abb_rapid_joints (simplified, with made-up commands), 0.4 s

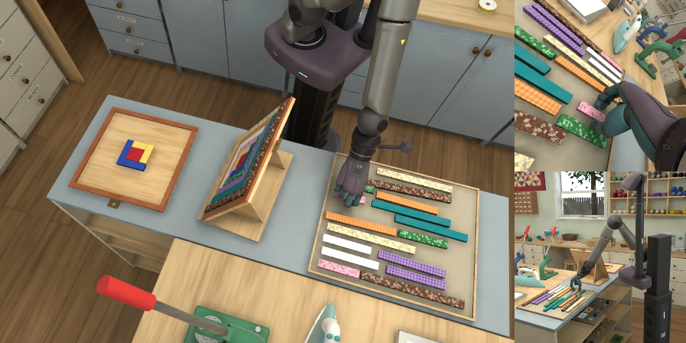R joints -85 43 -24 111 -89 9 131, 318 425 911, 0 0 -100, 89 46 0, 27, tips 15 26 124, 24 67 125, 6 68 125, -10 40 66, -22 39 60. Torso joints 745. Base. Camera 819 525 1894, -33 -31 -89, -70 72 1
MoveAbsJ [-84.9,43.3,-23.9,111.2,-89.2,8.5,131.1], v10, fine, tool0;
g_MoveTo 27.0;
Set_thumb [15.3,25.6,124.2];
Set_index [23.9,67.5,125.3];
Set_middle [6.3,67.7,125.5];
Set_ring [-9.7,39.9,65.7];
Set_little [-21.7,39.1,59.7];
Set_torso [745.3];
Set_base [0.0,0.0,0.0];

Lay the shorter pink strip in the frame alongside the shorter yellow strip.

MoveAbsJ [-85.3,44.1,-24.4,111.0,-91.3,8.1,133.9], v20, fine, tool0;
Set_thumb [15.2,25.5,124.2];
Set_index [23.9,67.5,125.2];
Set_middle [6.3,67.8,125.5];
Set_ring [-9.7,39.9,65.5];
Set_little [-21.6,39.1,59.9];
Set_base [0.0,0.2,0.0];
